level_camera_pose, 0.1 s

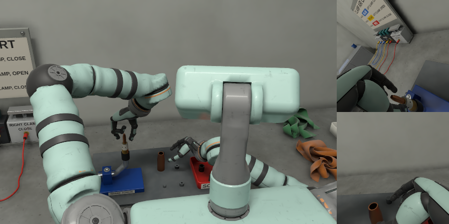R 21 724 917, -78 62 10, 13 0 99, 29, tips 13 11 104, 13 68 105, 6 37 62. L -122 614 856, 0 100 0, 98 0 -18, 15, tips 13 -20 105, 13 -59 106, 5 -36 62. Base. Camera 805, 1 52 85, 100 -1 0
R505681479422562510513500599029t500500500i500500500m500500500 L470654464500600500598500482015t500500500i500500500m500500500 B500500500

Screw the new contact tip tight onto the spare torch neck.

L470654464500600500596500527015
